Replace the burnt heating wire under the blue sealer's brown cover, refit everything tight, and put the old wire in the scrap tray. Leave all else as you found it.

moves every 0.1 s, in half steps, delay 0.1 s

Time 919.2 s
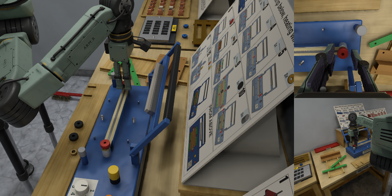C540 R478638434501600499517500599035e413619385

hold
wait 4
R500500500500500500464
hold
hold
hold
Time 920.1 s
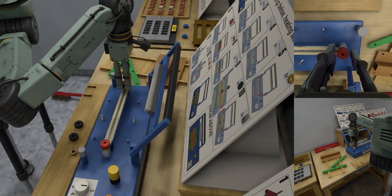C540 R477638434501600499516500599028e413618385

hold
hold
hold
hold
hold
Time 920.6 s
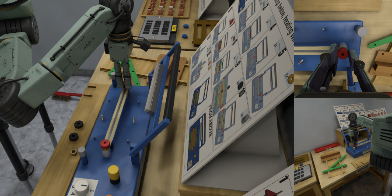C540 R477638434501600499516500599023e413619385

hold
hold
hold
R500500500
hold
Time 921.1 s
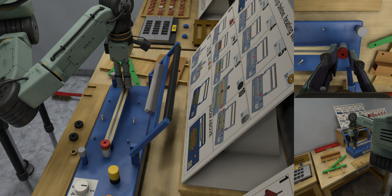C540 R477638434501600499516500599022e413618385

hold
hold
hold
hold
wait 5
R500500500502512500500
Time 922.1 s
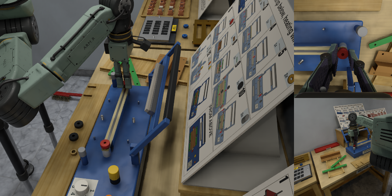C540 R477638434501600499516500599022e413618385

R500500500502540500500
R500500500500564500500
R500500500500572500500
R500500500500574500500
R500500500500574500500
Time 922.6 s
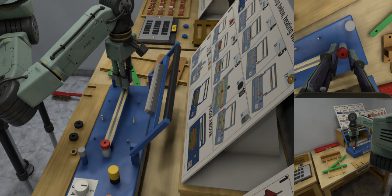C540 R478638434501600499560500580022e413617385

R500500500500574500500
R500500500500572500500
R500500500500574498500
R500500500500576498500
R500500498502576500500
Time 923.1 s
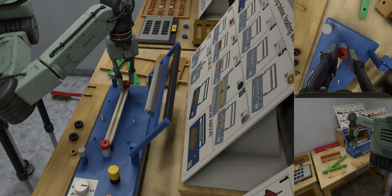C540 R478638434501600499597500524022e412615385

R500500498502576500500
R500500500500568500500
R500500500498550500500
R500500500500532500500
R500500500500526500500
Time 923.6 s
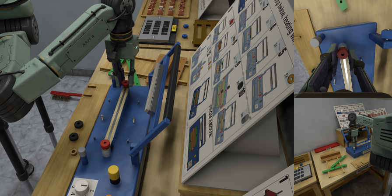C540 R478638434500600499595500468022e412613384

R500500500500526500500
R500500500500526500500
R500500500500526498500
R500500500500526498500
R500500500500526500500
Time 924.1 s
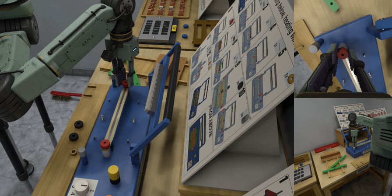C540 R478638434500600499585500447022e411612384

R500500500500522500500
R500500500500514500500
hold
hold
R500500500500500500514
